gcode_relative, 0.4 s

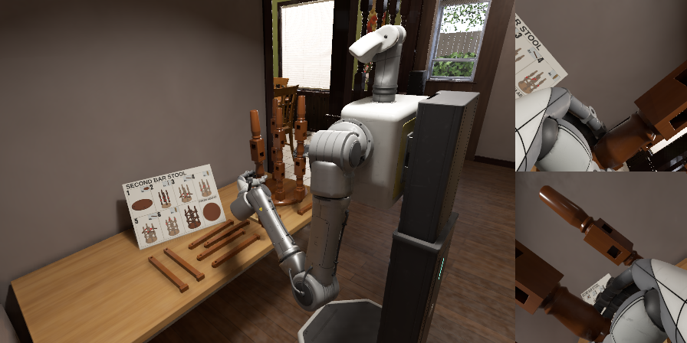R 492 -226 932, 1 100 0, 100 -1 0, 31, tips 14 25 133, 25 71 135, 7 72 135, -12 74 131. L 489 66 925, 0 -100 1, -100 0 0, 28, tips 15 -26 134, 25 -70 135, 6 -71 135, -12 -74 131. Base. Camera -269 883 1411, 63 -67 -39, -74 -67 -4

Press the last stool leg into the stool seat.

T1 G91 G1 X0.1 Y-0.8 Z-0.3 A0.0 B0.0 C0.0 S16.1
T2 G91 G1 X0.1 Y-0.8 Z0.0 A0.0 B0.0 C0.0 S13.5
M100 (base) 13.9 -113.1 2.1
